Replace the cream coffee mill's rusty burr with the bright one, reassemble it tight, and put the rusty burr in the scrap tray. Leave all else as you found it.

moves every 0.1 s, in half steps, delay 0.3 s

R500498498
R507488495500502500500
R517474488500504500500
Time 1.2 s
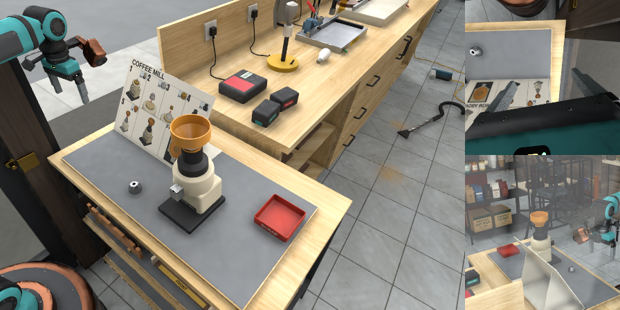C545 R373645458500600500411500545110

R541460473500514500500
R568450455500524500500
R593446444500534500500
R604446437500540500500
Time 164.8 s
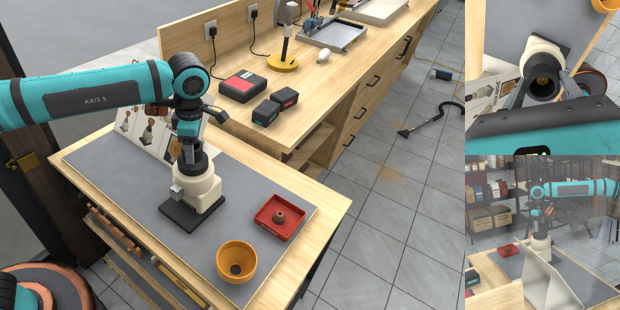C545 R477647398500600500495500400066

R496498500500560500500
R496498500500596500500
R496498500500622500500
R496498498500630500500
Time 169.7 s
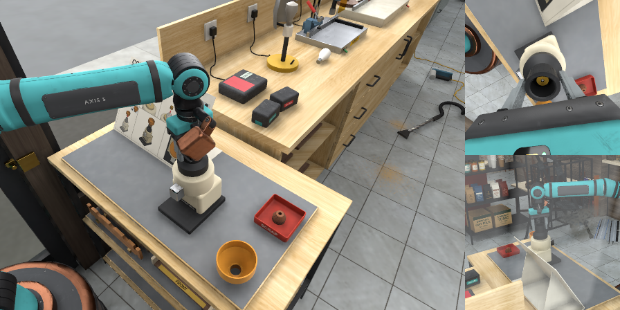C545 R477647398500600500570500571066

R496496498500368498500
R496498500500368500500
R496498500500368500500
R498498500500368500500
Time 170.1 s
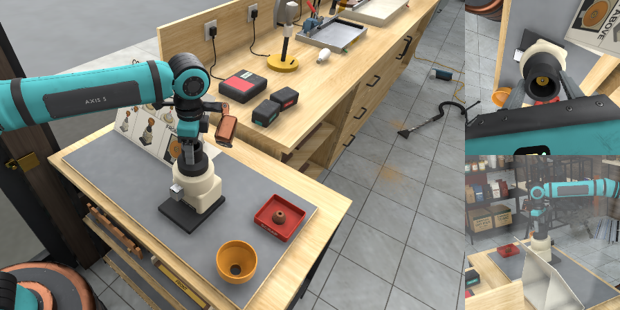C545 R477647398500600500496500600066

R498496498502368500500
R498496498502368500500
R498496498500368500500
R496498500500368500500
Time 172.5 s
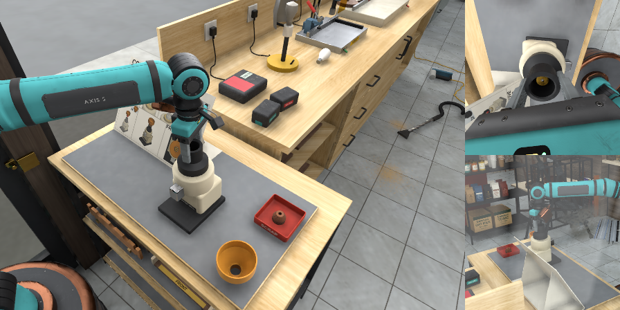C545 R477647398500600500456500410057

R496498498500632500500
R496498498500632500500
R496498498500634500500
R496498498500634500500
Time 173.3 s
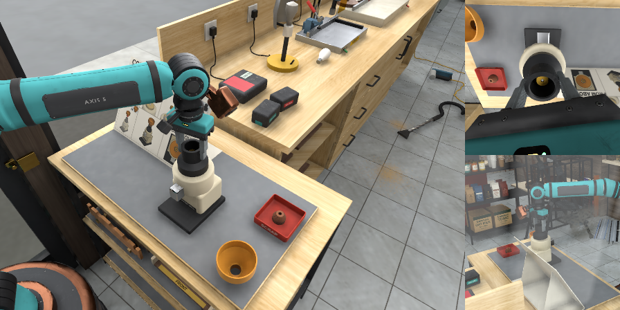C545 R477647398500600500413500550057

R496498498500632500500
R496498498500632500500
R496498498500632500500
R496498498500634500500
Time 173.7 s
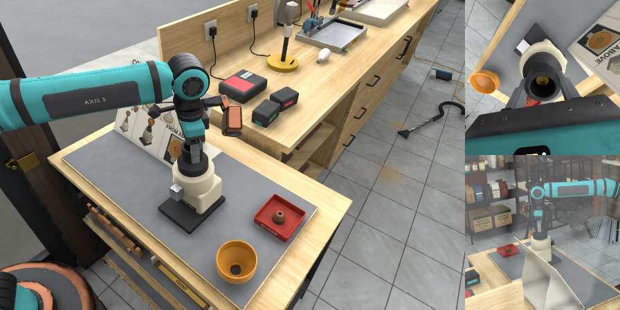C545 R477647398500600500477500597057

R496498500500634500500
R496498500500632500500
R496498500500632500500
R496498500500632500500
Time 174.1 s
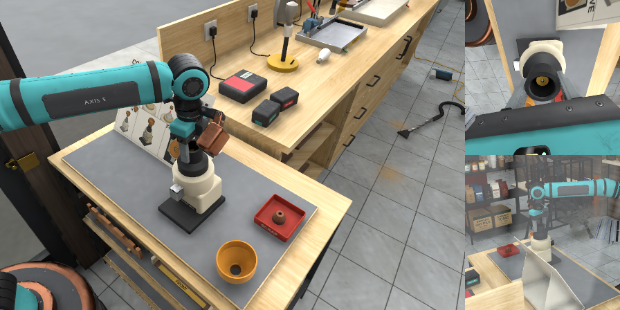C545 R477647398500600500555500583057

R496498500500632500500
R496498500500632500500
R496498500500632500500
R496498500500624500500
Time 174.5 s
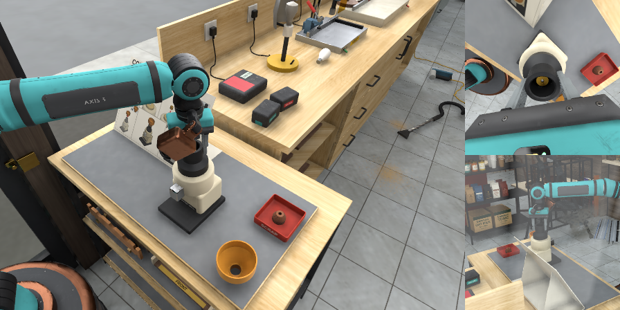C545 R477647398500600500599500516057

R498498500500586500500
R498498498500544500500
hold
hold
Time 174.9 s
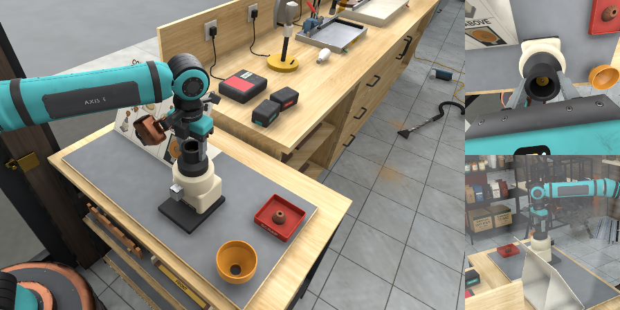C545 R477647398500600500581500442057

hold
R496498500500492500514
R496498500500478500509
R496496500500442500500
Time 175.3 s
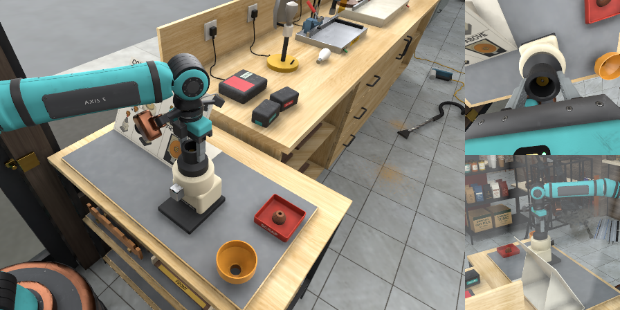C545 R477647398500600500574500433057

R498496500500408500500
R498496500500384500500
R498498500500376500500
R496498498500374500500
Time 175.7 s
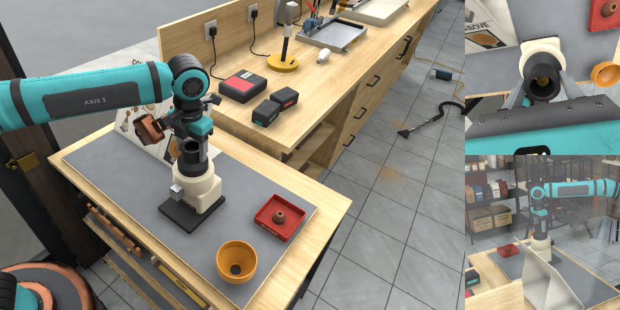C545 R477647398500600500587500450066

R496498498500374498500
R496496498500374498500
R498496500500374498500
R498496500500374500500
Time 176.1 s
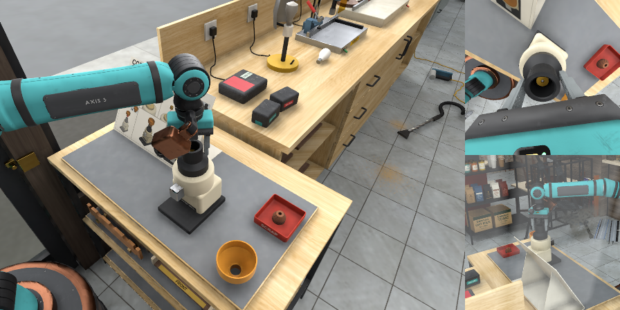C545 R477647398499600500597501524066

R498498500500374500500
R496498500500374500500
R496496500500372498500
R496496500500372498500
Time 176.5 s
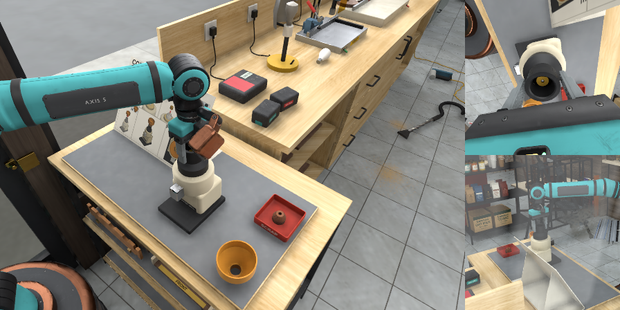C545 R477647398500600500552500585066

R498496498500374500500
R498498498500374500500
R498498498500374500500
R496498500502374500500
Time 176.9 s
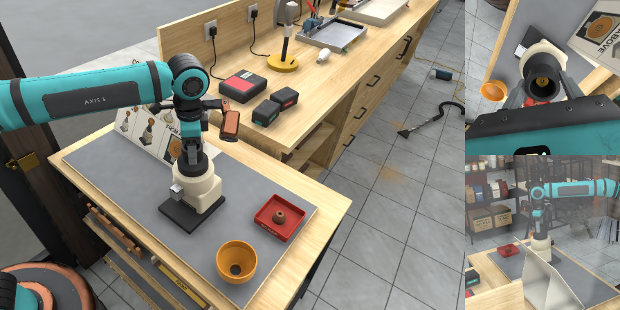C545 R477647398500600500476500597066

R496496500502382500500
R498496500502418500500
R498496498500458500500
hold
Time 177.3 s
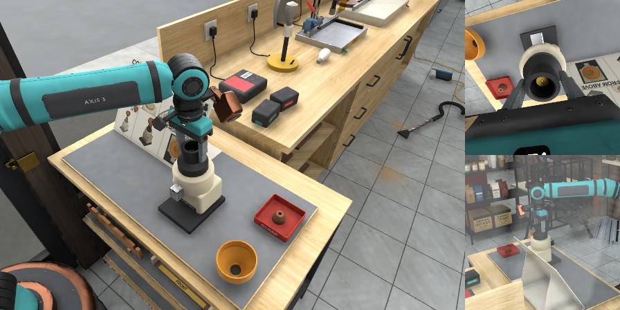C545 R477647398500600500415500553066

hold
hold
R496498500500508500481
R498498500500522500500
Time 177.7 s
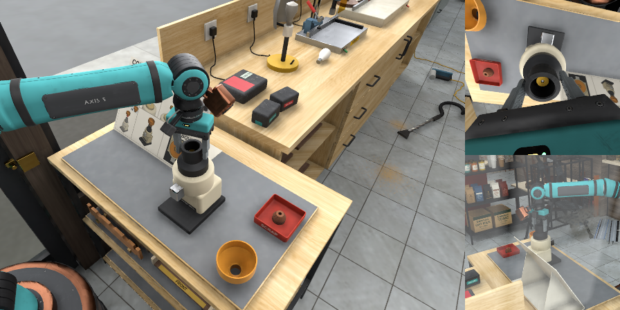C545 R477647398500600500404500527066

R498498500500560500500
R498498500500598500500
R498498500500622500500
R498498500500632498500
R498498500500632498500
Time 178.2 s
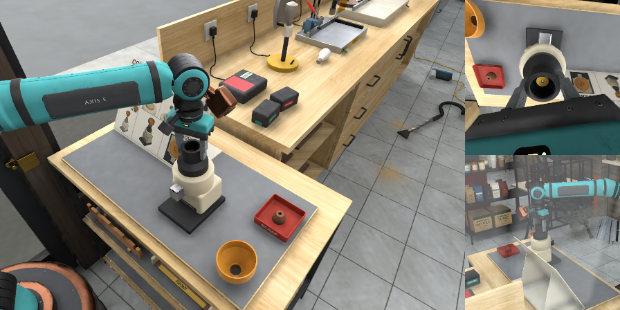C545 R477647398500600500409500541056

R498498500500632498500
R498498500500632498500
R498498500500634498500
R498498498500634500500
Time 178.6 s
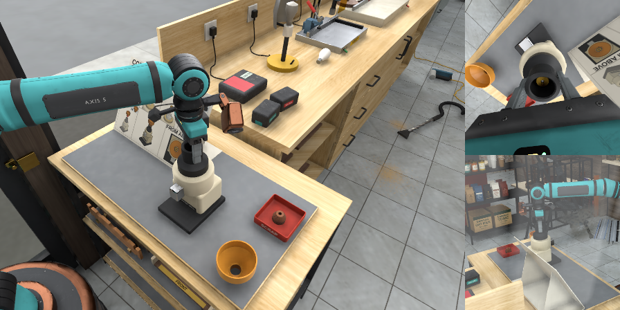C545 R477647398500600500464500593057

R498498498500632500500
R498498498500632500500
R498498498500630500500
R498498498500614500500
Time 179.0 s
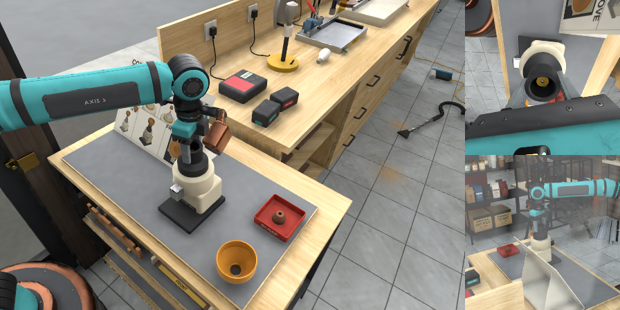C545 R477648398500600500544500590057

R496498498500592500500
R496498498500568500500
R496498498500548500500
R496498498500528500500
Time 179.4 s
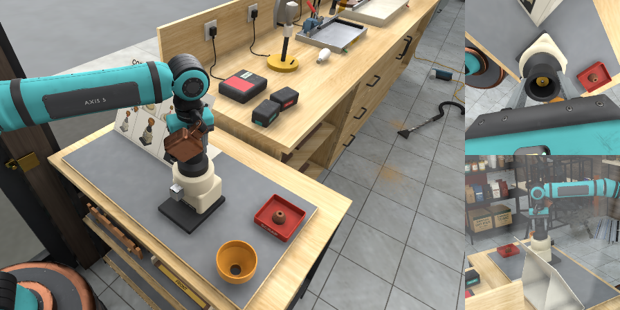C545 R477648398500600500594500533057

hold
hold
hold
R496496500500510500519
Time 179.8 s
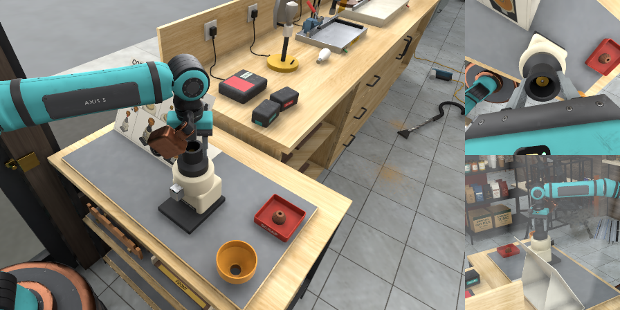C545 R477648398500600500600500504056

hold
hold
R498498500
R498494498
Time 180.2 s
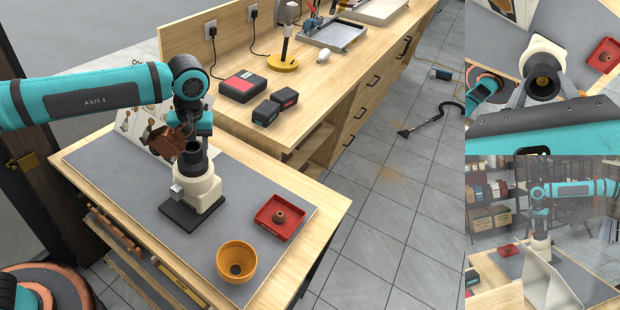C545 R477648398500600500600500503067

R498478498
R498458498
R498442498
R501438492500500500534
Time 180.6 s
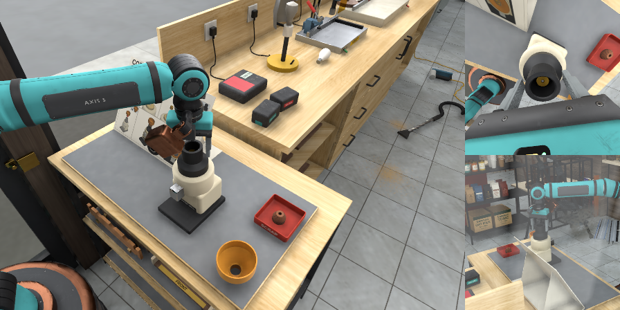C545 R477648398500600500600500499076

R509452477
R521476458
R534508433
R544532412
